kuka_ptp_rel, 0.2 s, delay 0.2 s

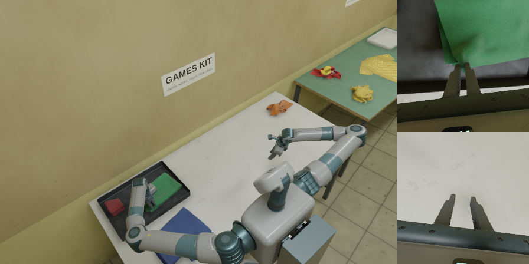R joints 35 95 -48 132 69 -62 14, 448 -482 170, 35 1 -94, 48 -86 17, 38. L joints 71 39 -80 75 82 -78 43, 707 282 58, 2 -14 -99, 16 -98 14, 12. Torso joints 753. Base. Camera -297 600 1625, 59 -41 -70, -62 -78 -6

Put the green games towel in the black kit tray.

L: PTP_REL {A1 -0.14, A2 -0.15, A3 0.11, A4 -1.36, A5 0.11, A6 0.25, A7 -1.85}
L: GRIP(8.8)
